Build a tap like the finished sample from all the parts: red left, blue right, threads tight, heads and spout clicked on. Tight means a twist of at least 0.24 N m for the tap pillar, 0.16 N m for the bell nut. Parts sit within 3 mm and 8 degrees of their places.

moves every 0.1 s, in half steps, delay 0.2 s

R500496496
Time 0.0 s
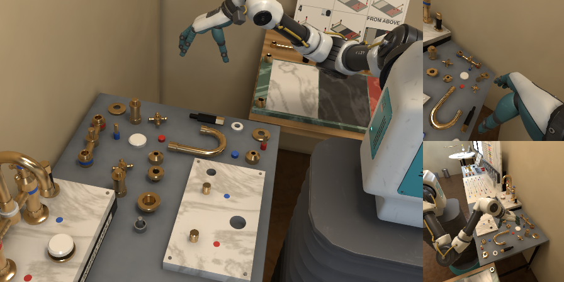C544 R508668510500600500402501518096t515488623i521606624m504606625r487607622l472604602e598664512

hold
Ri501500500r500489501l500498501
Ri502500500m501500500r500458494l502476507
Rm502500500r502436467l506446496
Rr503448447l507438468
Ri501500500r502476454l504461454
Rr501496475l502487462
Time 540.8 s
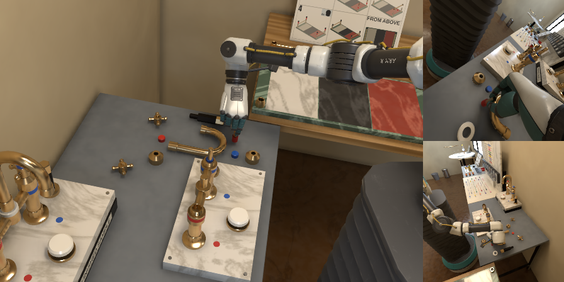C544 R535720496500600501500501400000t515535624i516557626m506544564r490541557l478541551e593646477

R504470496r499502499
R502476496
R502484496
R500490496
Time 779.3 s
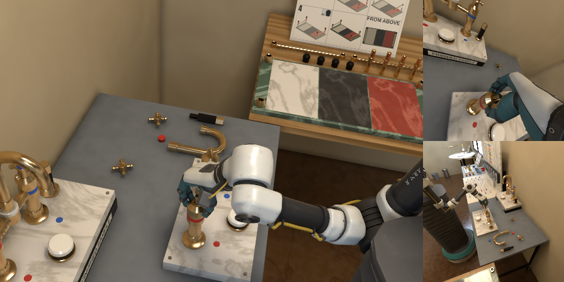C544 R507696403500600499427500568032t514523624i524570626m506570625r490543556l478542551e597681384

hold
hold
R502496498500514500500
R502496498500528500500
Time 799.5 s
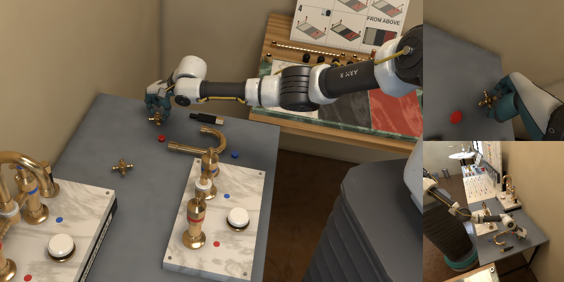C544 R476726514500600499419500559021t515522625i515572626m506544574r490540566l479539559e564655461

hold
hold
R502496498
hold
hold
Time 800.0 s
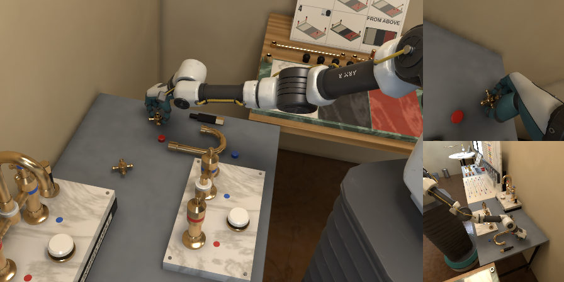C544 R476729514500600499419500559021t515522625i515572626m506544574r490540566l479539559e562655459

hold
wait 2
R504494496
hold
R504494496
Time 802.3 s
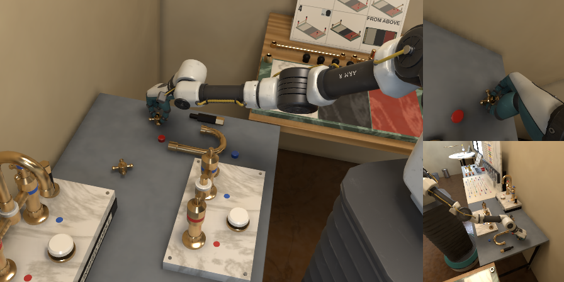C544 R476729514500600500419500559008t515530624i515563625m506544571r490540563l479539556e563656460

hold
Ri503481493m500500497r500500497l500501498
R504490498
R504480498t501519494m500500497r500501498l500501498
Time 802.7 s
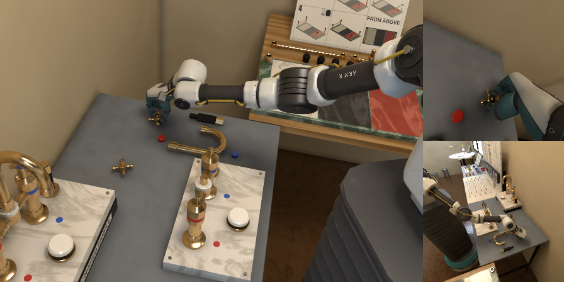C544 R476729514500600500419500559008t515531624i515563625m506544567r491540560l479540554e563656460

R504462496
R502442490500496500500
R504432474500490500500m500501498r499501499l500501499
R506428448500482500500
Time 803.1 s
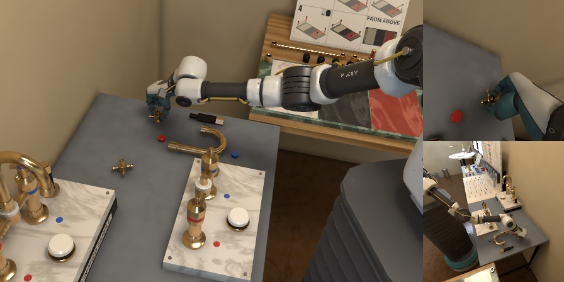C544 R476724513500600500419500559008t515531624i515563625m506544564r491541557l479541551e565656462

R508432428500476500500
R508436422500474500500r500502499
R508440422498474498500
R510442422498472498500
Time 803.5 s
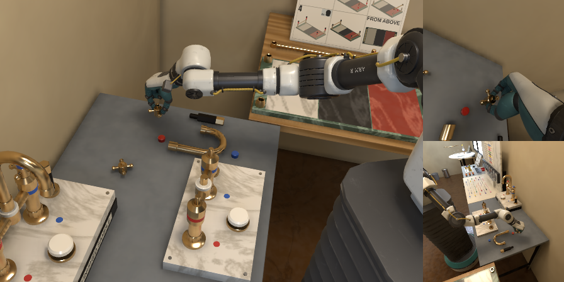C544 R477713505500600500414499550008t515531624i515563625m506545563r490541556l478542551e576653470

R510446420498470500500
R510452416500468500500
R510454410500468500500
R510454406500466498500
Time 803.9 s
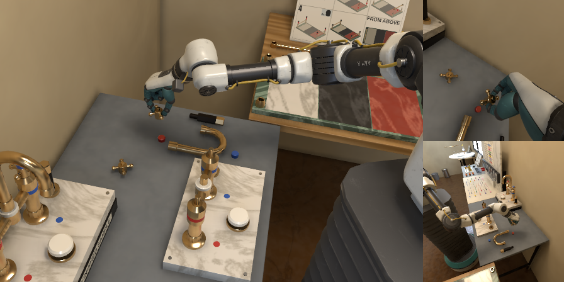C544 R479701488500600500405500531008t515531624i515563625m506545562r490543556l478542551e583647478

R512452404498466498500
R512450404498466500500
R514450406498466500500
R516452410498466500500
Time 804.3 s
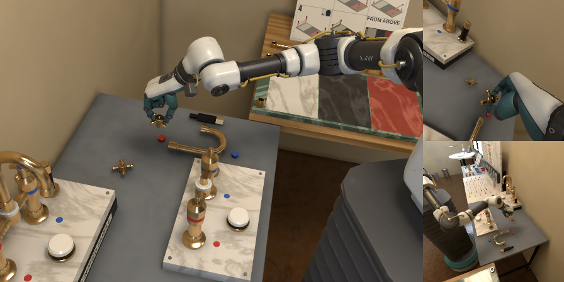C544 R481693470500600501400500509008t515531624i515563625m506545562r490543556l478542551e585643481

R516454410500466500500
R516460406500466500500
R516466402500468498500
R518472404500470498500
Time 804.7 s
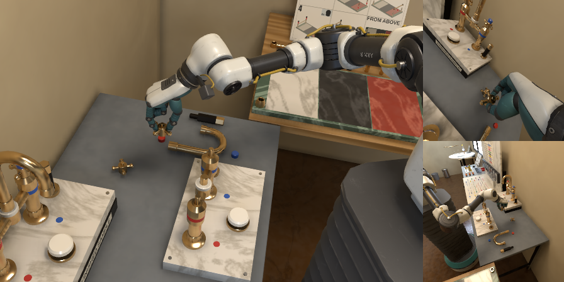C544 R484685455500600501401500488008t515531624i515563625m506545562r490543556l478542551e585640483

R520478404498472500500
R526482404498472500500
R528484404500474500500
R530484402500474500500
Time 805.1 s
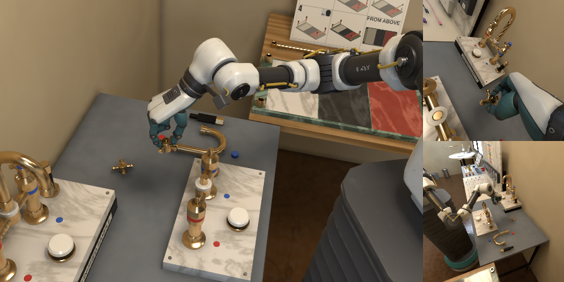C544 R488679434500600500406500466008t515531624i515563625m506545562r490543556l478542551e582652474

R538488404500476500500
R550494410500478500500
R560502422500482498500
R562506438500486498500
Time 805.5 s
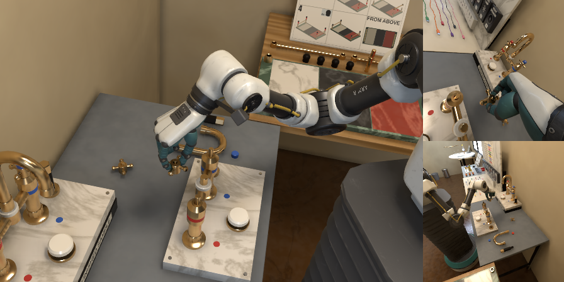C544 R494677417500600500413500452008t515531624i515563625m506545562r490543556l478542551e579667455

R554506458500490498500
R538502474500494500500
R520500488
R508500494
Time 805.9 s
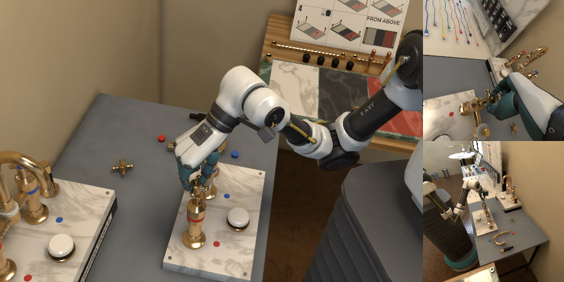C544 R506678404500600500418500442008t515531624i515563625m506545562r490543556l478542551e585677438

hold
hold
R500496496
hold
hold
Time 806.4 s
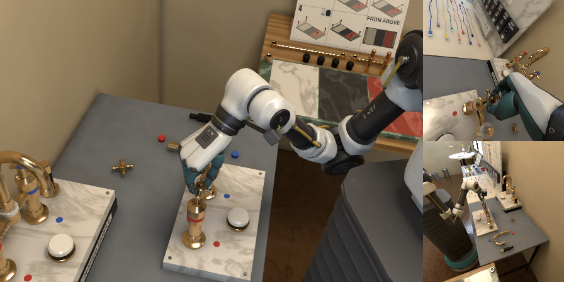C544 R508679404500600500419500442008t515531624i515563625m506545562r490543556l478542551e587678435

hold
hold
hold
R498500496
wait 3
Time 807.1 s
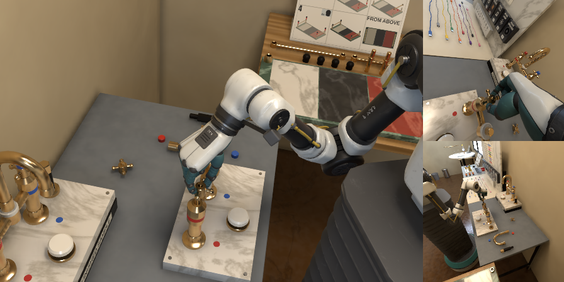C544 R508679404500600500419500442008t515531624i515563625m506545562r490543556l478542551e587678435

R500500498
R498502498
R498506500498498502500
R496508500
R498508500
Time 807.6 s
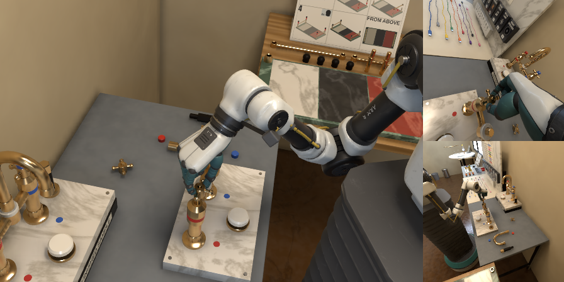C544 R507680404500600500419500442008t515531624i515563625m506545562r490543556l478542551e587678435

R500506498
R500502498
hold
R500496498
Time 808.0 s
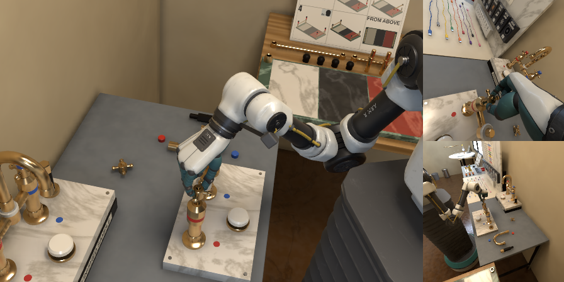C544 R507682404499600499419499441008t515531624i515563625m506545562r490543556l478542551e589678437

hold
hold
hold
hold
R502496496
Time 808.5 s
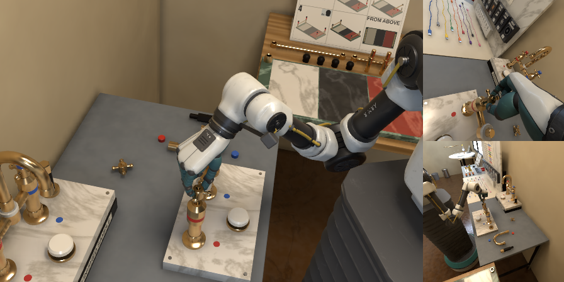C544 R507682404499600499419499441008t515531624i515563625m506545562r490543556l478542551e589678438

R502496494
R502498494
hold
R500500496
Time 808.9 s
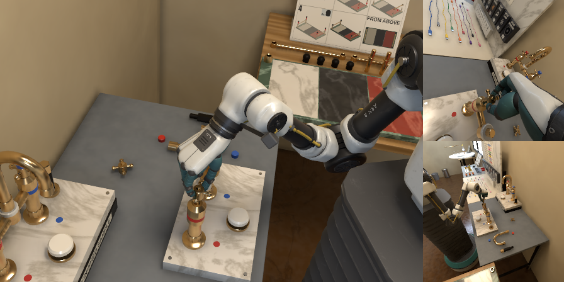C544 R507682404499600499419499441008t515531624i515563625m506545562r490543556l478542551e589678437

R500502498
R502502498
R502502498
R502504496
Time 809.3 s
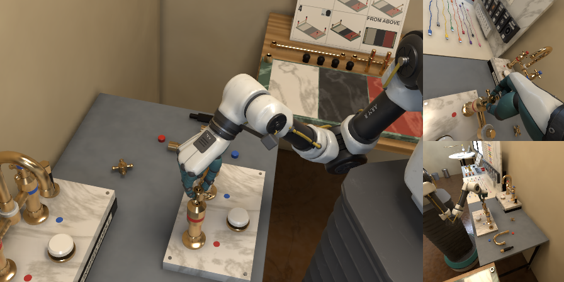C544 R507682404499600499419499441008t515531624i515563625m506545562r490543556l478542551e589678436

R500504496t503519494
R500504496
R500504498
hold
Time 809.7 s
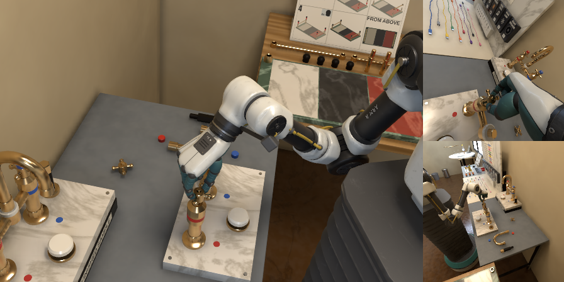C544 R507683404499600499419499441008t515531624i515563625m506545562r490543556l478542551e590678436

hold
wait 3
R498500498t502527489i505473488
R498502498t502529488i505472487
R498502498t502530488i505471487
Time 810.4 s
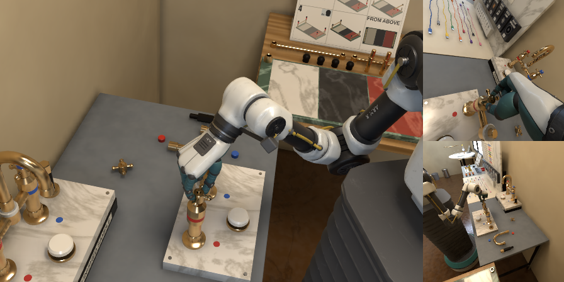C544 R507684404499600499419499441008t516531624i515563625m506545562r490543556l478542551e591678436

R500502498i505471487
R500502498
R500502498
hold
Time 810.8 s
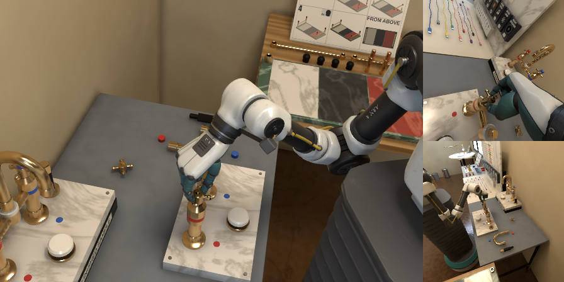C544 R507685404499600499419499441008t514531624i517562625m506545562r490543556l478542551e591678436

Rt505530487
hold
hold
R502500498
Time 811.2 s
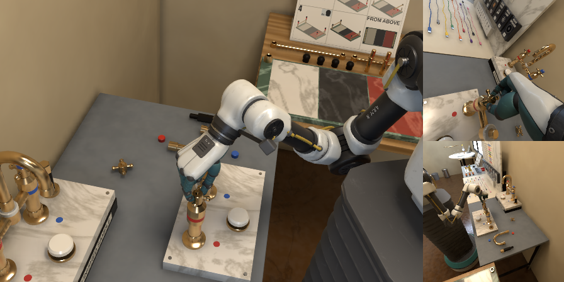C544 R507686404499600499419499441008t514531624i515562625m506545562r490543556l478542551e591678436

hold
hold
hold
R500500496
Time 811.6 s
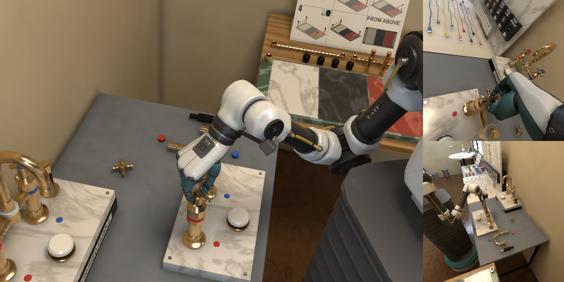C544 R507686404499600499419499441007t516532624i515563625m506545562r490543556l478542551e592678436

hold
R500500496
R500500498
hold
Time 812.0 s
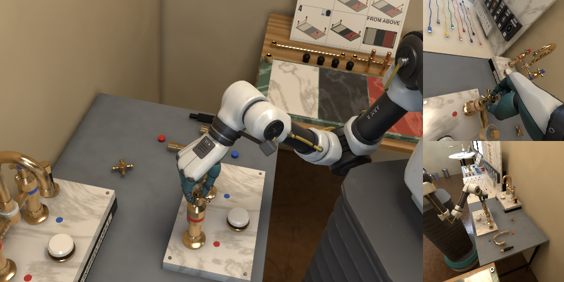C544 R507686404499600499419499441007t516532624i515562625m506545562r490543556l478542551e592679436

Rt502529488
hold
hold
R500502498
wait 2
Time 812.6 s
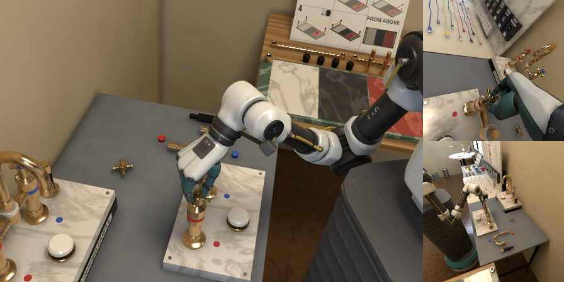C544 R507687404499600499419499441007t516532624i515562625m506545562r490543556l478542551e592678436

hold
R500502496
R500504496
hold
hold
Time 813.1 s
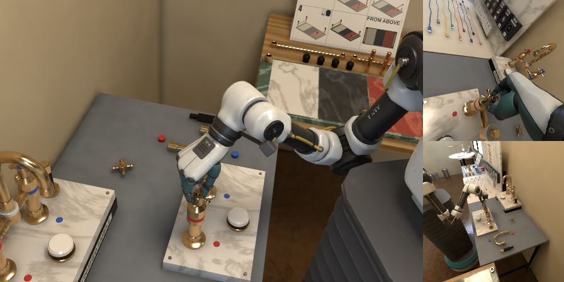C544 R507687404499600499419499441007t516532624i515562625m506545562r490543556l478542551e592679436

R498508498
R498510498
hold
hold
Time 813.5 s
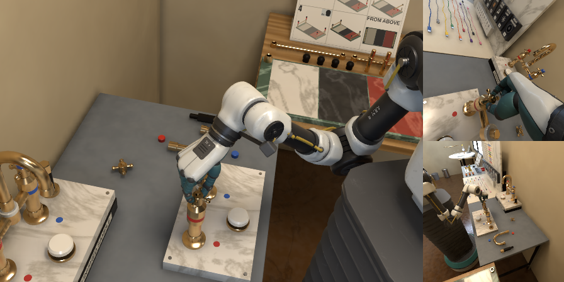C544 R507687404499600499419498441007t516532624i515562625m506545562r490543556l478542551e592679436

R498510498
R498512498
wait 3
R498514498
hold
R500514498
hold
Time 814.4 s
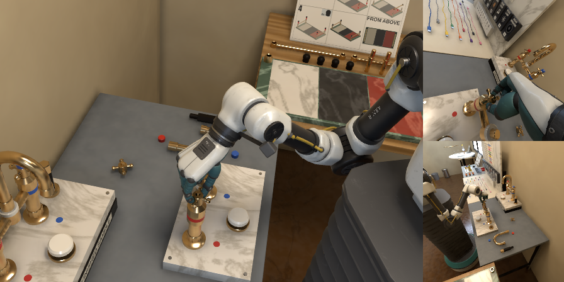C544 R507687404498600499419498441007t516532624i515562625m506545562r490543556l478542551e592679436

hold
R500506498
R500502496
hold
hold
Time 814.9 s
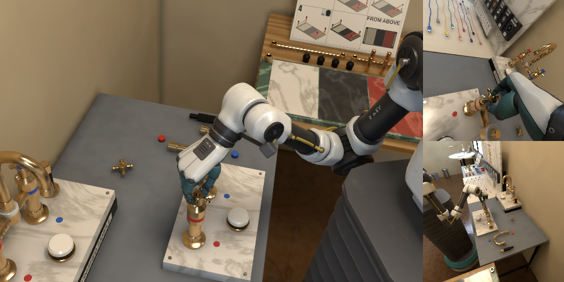C544 R507688404498600499419498441007t515532624i515562625m506545562r490543556l478542551e593679436

R500502498500500500500
R500500498
hold
hold
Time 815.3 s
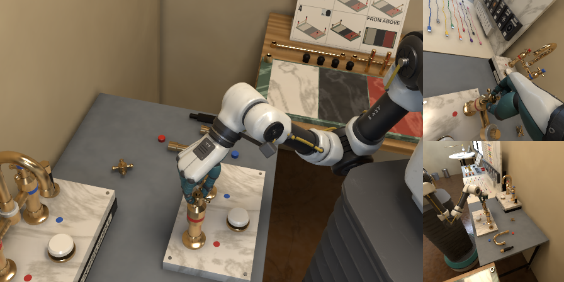C544 R507687404499600499419498441007t515532624i515562625m506545562r490543556l478542551e593679436

R502498498
R502496498
hold
Rt502528488i506470486
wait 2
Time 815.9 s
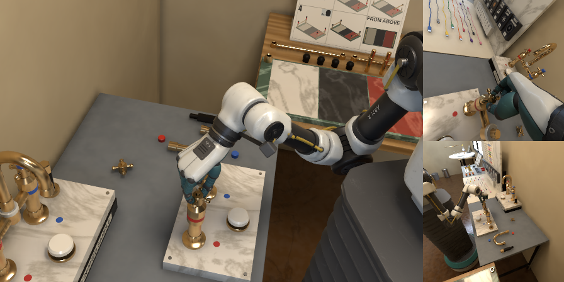C544 R507687404499600499419498441007t515532624i515563625m506545562r490543556l478542551e593678437

R500494498
R500492496
hold
hold
R500492496
R500490496
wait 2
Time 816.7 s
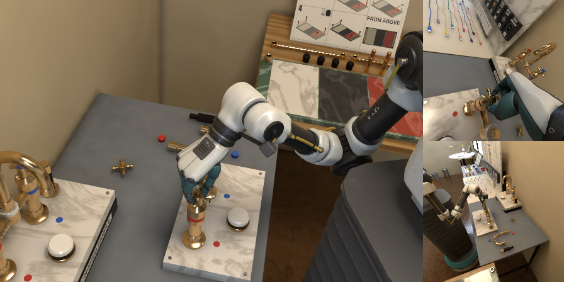C544 R507687404499600499419499441007t515532624i515562625m506545562r490543556l478542551e592679436

R500492496
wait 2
R500496496
R500500496
R500502496
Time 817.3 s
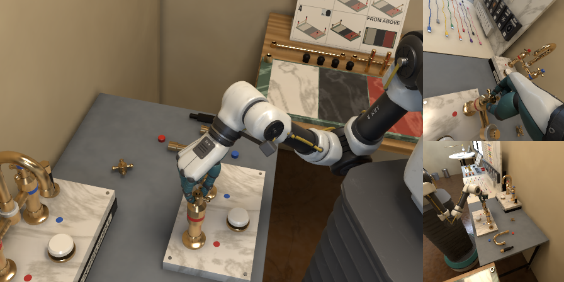C544 R507687404499600499419498441008t515531624i515562625m506545562r490543556l478542551e592679436

R500502498
R500504498
R498506498
hold
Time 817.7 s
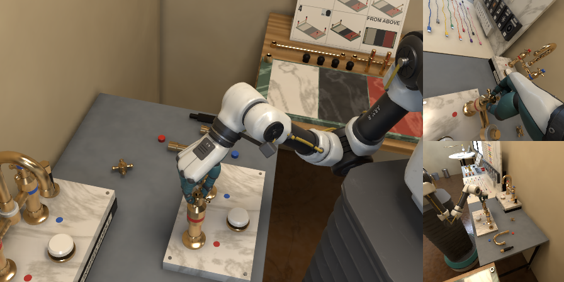C544 R507687404498600499419498441008t515531624i515562625m506545562r490543556l478542551e592679436

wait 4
R498502498t501516495i502485495
R498498496t500501500i500499500
Rt500498500i500502500
R498496496t500496500i500504500
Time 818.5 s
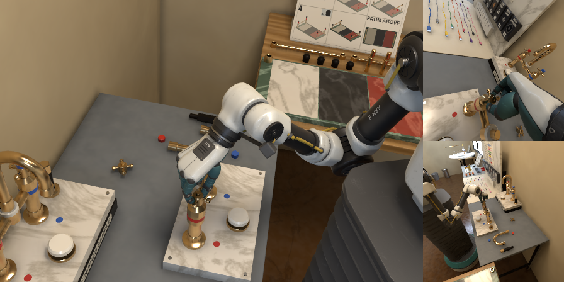C544 R507687404498600499419498441008t515530624i515562625m506545562r490543556l478542551e592679436

R500494498t500493500i500508500m500500502r500499502l500499501
R502488498i500508500m500497504r500497503l501497503
R502478500t500496500i500505500m500500507r500498506l500499504
R502470500t500499500m500500506r500499504l500499503
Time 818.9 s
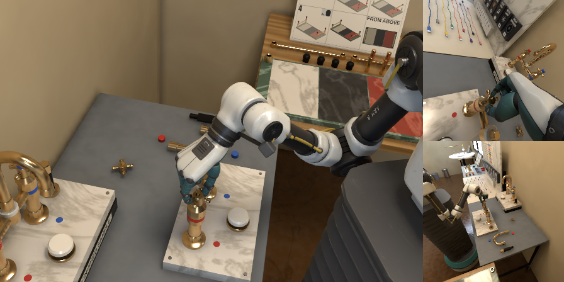C544 R507687404499600499419498441017t515524624i515568625m506545563r490542557l478541551e592679435

R504466500m500500506r500500503l500499506
R504468498m500499505r500500502
R500476496r500500502
R498484496r500500502
